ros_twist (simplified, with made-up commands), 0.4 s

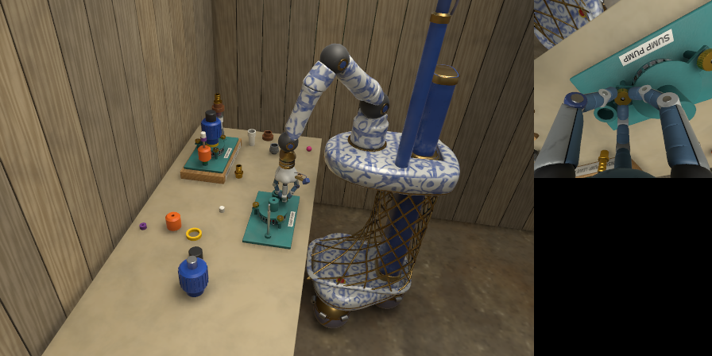R 371 234 73, -1 0 -100, 85 52 -1, 19, tips 0 -18 146, 15 9 145, -15 9 146. Base. Camera 293 1491 1042, 10 -81 -57, -99 -14 3

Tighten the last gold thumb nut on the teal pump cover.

twist: {linear: {x: 0.001, y: -0.001, z: -0.002}, angular: {x: -0.01, y: -0.01, z: -2.21}}
gripper: {position: 0.005}
thumb: {thumb_x: 0.000, thumb_y: 0.000, thumb_z: 0.000}
index: {index_x: 0.000, index_y: 0.000, index_z: 0.000}
middle: {middle_x: 0.000, middle_y: 0.000, middle_z: 0.000}
cmd_vel: {linear: {x: 0.000, y: 0.000}, angular: {z: 0.000}}
